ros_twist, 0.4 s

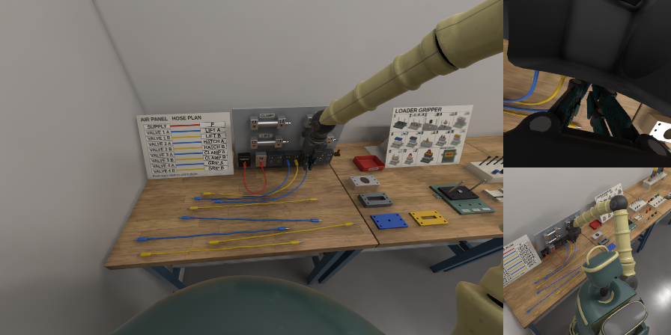R 739 -193 85, 11 2 -99, 17 -99 0, 12. Head 6 43. Camera 134 7 609, 73 7 -68, 10 -100 0

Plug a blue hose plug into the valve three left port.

twist: {linear: {x: 0.007, y: 0.000, z: 0.002}, angular: {x: 0.00, y: 0.01, z: 0.00}}
gripper: {position: 0.024}
head: {pan: 0.00, tilt: 0.00}
